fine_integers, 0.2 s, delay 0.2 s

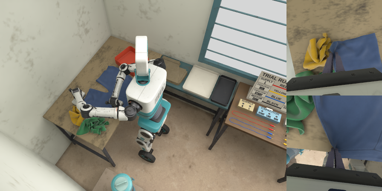R 253 130 816, -9 -6 -99, 0 -100 6, 4. L 611 229 869, 14 0 -99, -1 -100 0, 10. Base. Camera -401 779 2596, 27 -44 -85, -89 -46 -4
25337,13023,81632,30822,-107,-1365,415,61146,22875,86944,31325,-88,2158,1009,0,0,0

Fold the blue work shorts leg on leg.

25315,11924,84330,30996,-216,-1762,0,61016,20947,89435,31245,-86,2890,570,-14,0,1
